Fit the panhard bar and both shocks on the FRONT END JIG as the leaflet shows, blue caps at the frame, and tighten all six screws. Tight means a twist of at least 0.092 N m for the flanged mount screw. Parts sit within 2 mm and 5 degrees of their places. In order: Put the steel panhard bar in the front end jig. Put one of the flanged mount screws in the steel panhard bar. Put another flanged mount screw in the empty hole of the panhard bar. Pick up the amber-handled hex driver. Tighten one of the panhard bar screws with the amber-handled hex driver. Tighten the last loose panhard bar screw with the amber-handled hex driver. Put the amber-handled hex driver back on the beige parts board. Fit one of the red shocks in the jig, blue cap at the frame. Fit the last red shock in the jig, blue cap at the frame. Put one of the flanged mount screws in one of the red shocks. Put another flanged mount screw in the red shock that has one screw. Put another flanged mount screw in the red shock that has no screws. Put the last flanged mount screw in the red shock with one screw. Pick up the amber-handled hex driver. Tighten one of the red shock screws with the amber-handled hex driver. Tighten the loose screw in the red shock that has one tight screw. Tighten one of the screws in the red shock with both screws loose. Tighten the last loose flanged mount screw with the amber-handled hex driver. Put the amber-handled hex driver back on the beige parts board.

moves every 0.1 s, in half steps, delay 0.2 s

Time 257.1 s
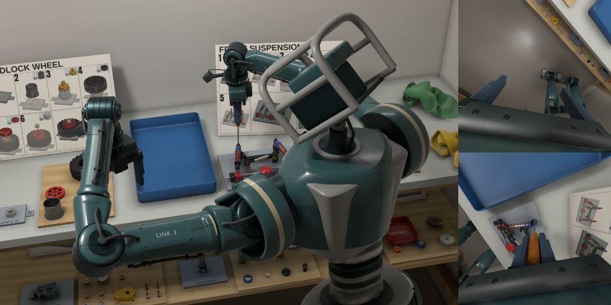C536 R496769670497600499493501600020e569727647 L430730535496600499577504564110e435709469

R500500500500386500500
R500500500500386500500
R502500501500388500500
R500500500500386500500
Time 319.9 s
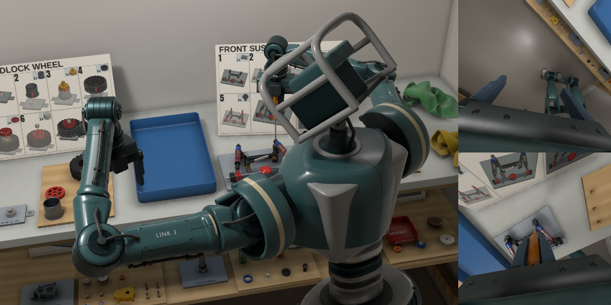C536 R528768677499600503600501498020e597727651 L430730535496600499577504564110e435710469

R501500498500394500500
R501500498500434500500
R500500500500476500500
hold
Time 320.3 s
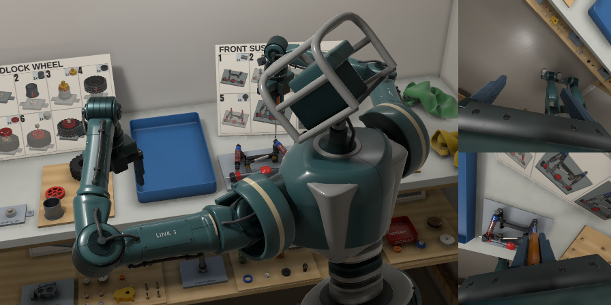C536 R527768677497600501568501573020e597726651 L430730535496600499577504564110e435710469

hold
hold
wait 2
R500508500
R500512500500508500500
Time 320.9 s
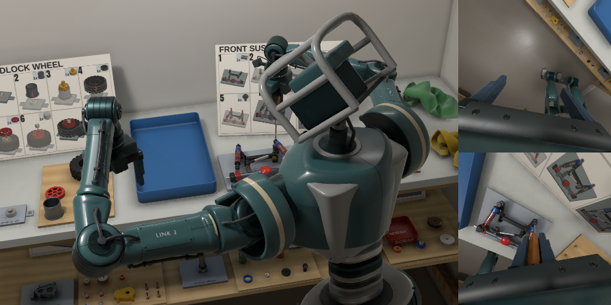C536 R527768677497600501560501580020e597726651 L430730535496600499577504564110e435710469

R500510500500548500500e503500499
R500504500500590500500e503498499
R500502500500608500500
R500502500500612500500
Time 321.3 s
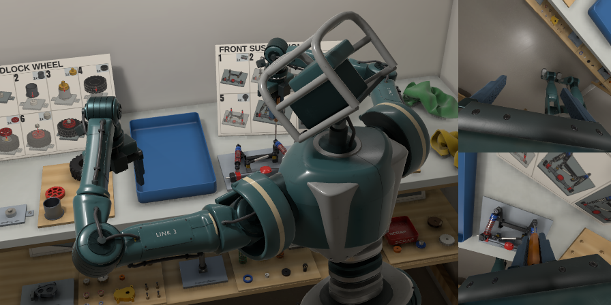C536 R527769677498600502578501562020e597727651 L430730535496600499577504564110e435709469

R502502501499614502500
R502502501499614502500
R500502500500614500500
R500502500500614500500
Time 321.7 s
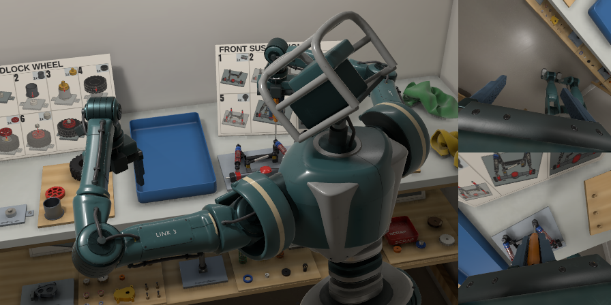C536 R529769677499600503598501482020e597727651 L430730535496600499577504564110e435709469

R500502500500616500500
R500502500500614500500
R500502500500614500500
R500502500500614500500
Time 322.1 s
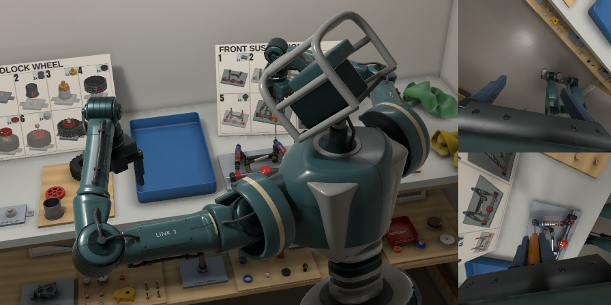C536 R530769675502600503559501419020e597728651 L430730535496600499577504564110e435709469

R500502500500614500500e502496501
R502502501500614500500
R502502501502614501500
R502502501502614501500
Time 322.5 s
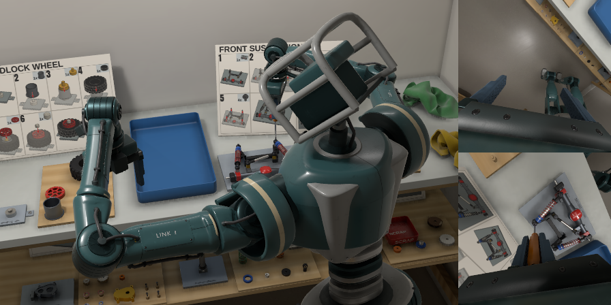C536 R529769674504600500478501403020e597728651 L430730535496600499577504564110e435710469

R502502501500614500500
R500502500500614500500
R500502500501614498500
R500502500501614498500
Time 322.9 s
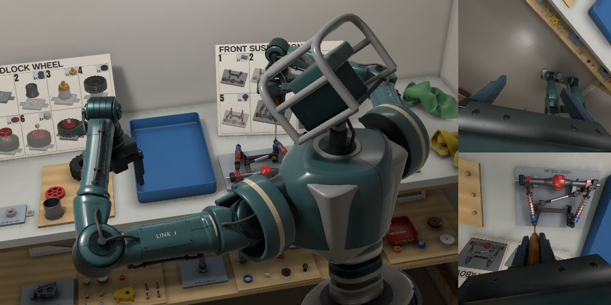C536 R527769673501600497407500464020e598729651 L430730534496600499577504564110e435710470

R500502500501614498500
R500502500501614498500
R502502501500612500500
R502502501498614499500
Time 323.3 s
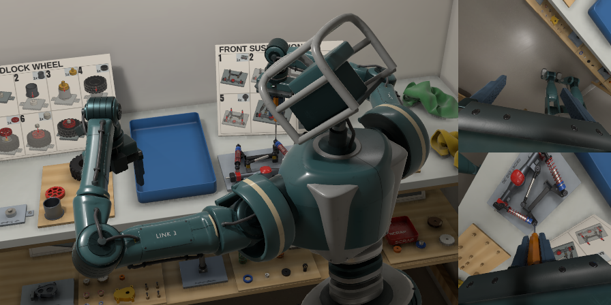C536 R526769674499600497412501548020e597730651 L430730535496600499577504564110e435710470

R500502500498616499500
R500502500499606497500
R500496500501566498500
R500492500500516500500
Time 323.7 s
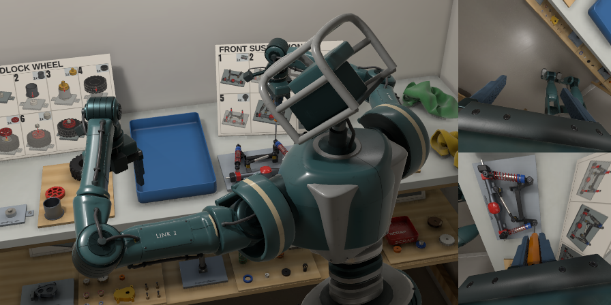C536 R525769676497600499479501598020e597732651 L430730535496600499577504564110e435710470

R501490498500458500500
R501490498500412500500
R500496500500394500500
R499500502500392500500
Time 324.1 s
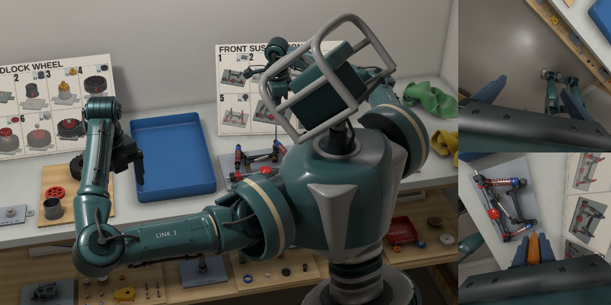C536 R526768675497600498474501597020e596732651 L430730535496600499577504564110e435710470

R500500500500392500500
R500500500500390500500
R502500501500390500500
R502500501500392500500
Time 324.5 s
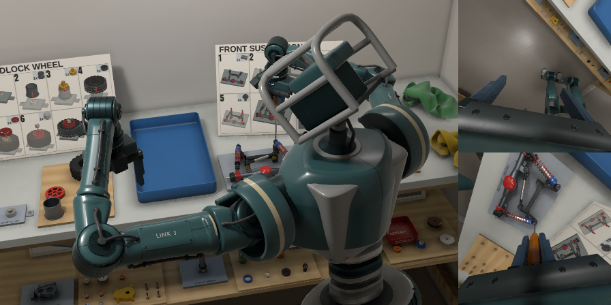C536 R526768674499600497412501547020e597730651 L430730535496600499577504564110e435710470

R502500501500392500500
R500500500500392500500
R499498502500390500500
R499498502500398500500
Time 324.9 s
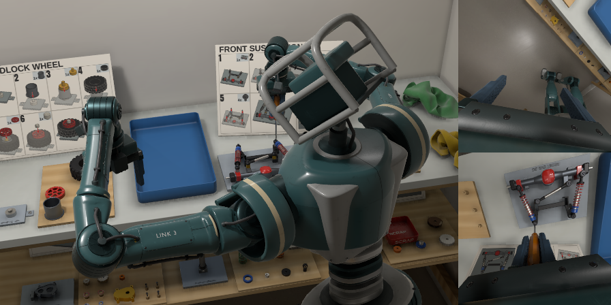C536 R527768673502600497406501467020e597729651 L430730535496600499577504564110e435710470

R500500500500438500500
R500500500500478500500
hold
R500500500
